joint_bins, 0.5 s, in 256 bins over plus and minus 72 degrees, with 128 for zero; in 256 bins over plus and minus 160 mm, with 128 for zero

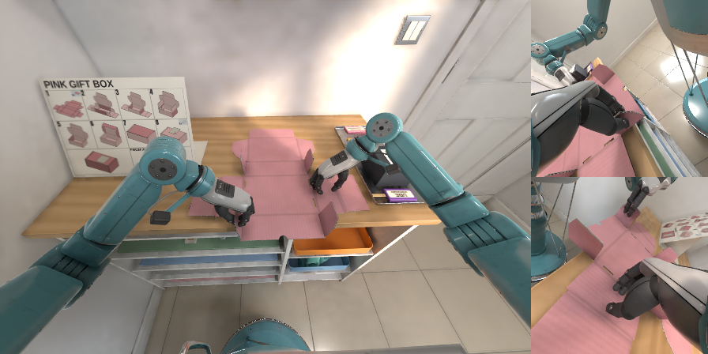R joints 55 37 -34 92 80 -94 -53, 500 -210 20, 0 -10 -100, 1 100 -10, 27, tips 15 26 125, 21 67 126, 4 69 126. L joints 48 26 -39 121 71 -93 -22, 385 56 51, 0 0 -100, 0 100 0, 0, tips 15 -40 124, 21 -52 124, 3 -53 125. Torso joints 260. Base. Camera 165 -3 453, 67 -3 -74, -4 -100 0

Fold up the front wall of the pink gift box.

128 128 128 128 128 128 128 92 128 128 128 128 128 128 128 127 127 182 110 99 111 146 114 163 0 128 128 128 128 128 128 128 128 128 127 128 128 128
